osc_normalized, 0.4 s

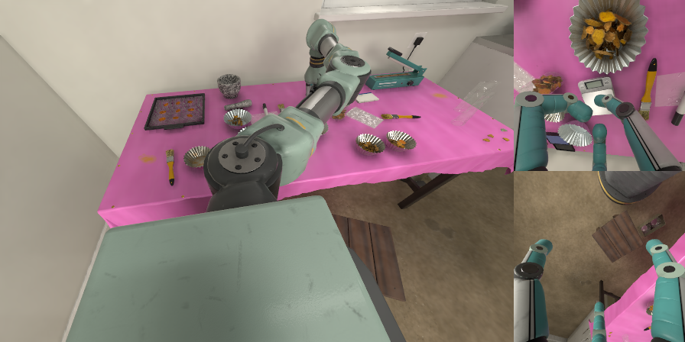R 522 4 257, 0 0 -100, 0 100 0, 142, tips 0 -82 147, 71 41 147, -71 41 147. L 408 743 116, 16 2 -99, -92 -36 -16, 10, tips 0 0 146, 16 -9 108, -17 -9 109. Camera 38 77 532, 10 60 -79, 99 -17 0

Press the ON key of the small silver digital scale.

[0.000, 0.000, 0.000, 0.000, 0.000, 0.000, -1.00, 0.000, 0.000, 0.000, 0.000, 0.000, 0.000, 0.000, 0.000, 0.000, 0.001, 0.008, -0.062, 0.005, 0.000, -0.008, 0.86, 0.000, 0.000, 0.000, 0.000, 0.000, 0.000, 0.000, 0.000, 0.000]
